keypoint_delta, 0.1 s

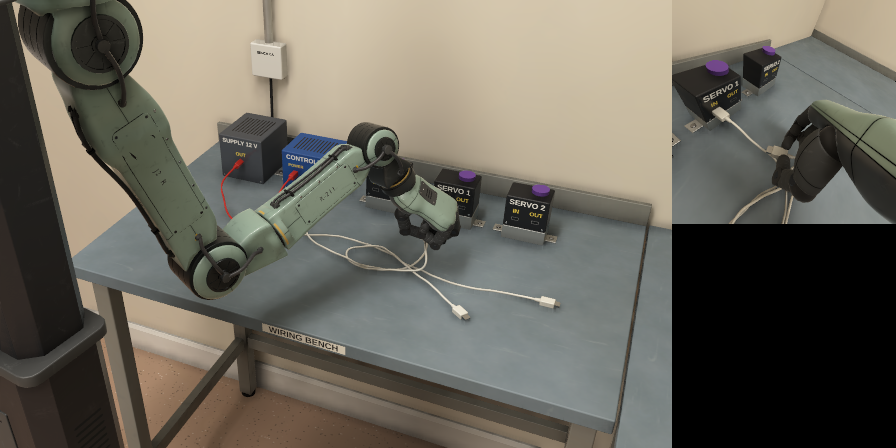R 169 808 1209, -7 96 27, 97 13 -20, 3, tips 22 40 128, 25 70 132, 8 54 76, -13 51 68. Base. Camera 861, 0 54 84, 100 0 0

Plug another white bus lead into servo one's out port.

R527501524525499507515497505t505527484i506472479m500500500r500499500 B500500500
